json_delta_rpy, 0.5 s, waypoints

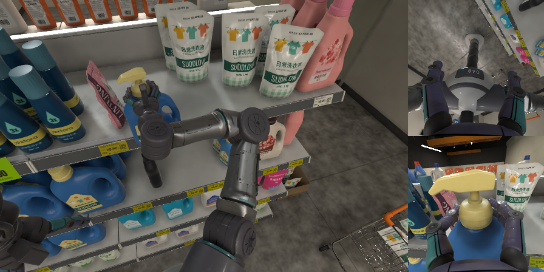R 344 -349 665, 76 -65 0, -65 -76 1, 36, tips 0 -25 96, 8 21 97, -8 24 97. L 226 -15 649, 0 0 -100, 0 -100 0, 83, tips 0 50 96, 8 -49 97, -8 -49 97. Camera 17 -68 977, 30 -55 -78, -88 -47 0

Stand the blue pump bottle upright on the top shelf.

{"right": {"position": {"x": 45.7, "y": -98.2, "z": -9.7}, "rotation": {"roll": -0.7, "pitch": 0.5, "yaw": -3.4}, "grip": 0.26, "thumb": {"thumb_x": 0.0, "thumb_y": 35.9, "thumb_z": -19.5}, "index": {"index_x": 0.0, "index_y": -31.0, "index_z": -13.4}, "middle": {"middle_x": 0.0, "middle_y": -33.8, "middle_z": -14.9}}, "left": {"position": {"x": -0.5, "y": 0.4, "z": 0.3}}}
